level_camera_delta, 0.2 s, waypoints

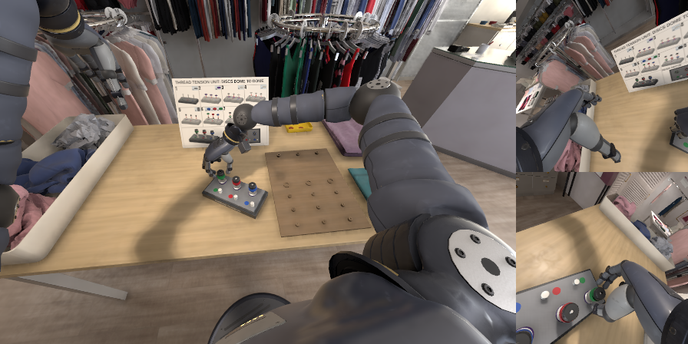R -133 454 413, 1 100 0, -98 1 -19, 34, tips 15 23 124, 24 72 126, 6 71 125, -10 40 66, -21 39 60. L -305 165 391, 0 100 0, 47 0 -88, 96, tips 15 12 123, 21 -106 124, 4 -106 125, -13 -107 122, -28 -104 102. Base. Camera 543, 0 74 67, 100 0 0

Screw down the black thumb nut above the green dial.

R499500499500416500499t499500500i500500500m500500500r500500500l500500499 L500500501 B501500500
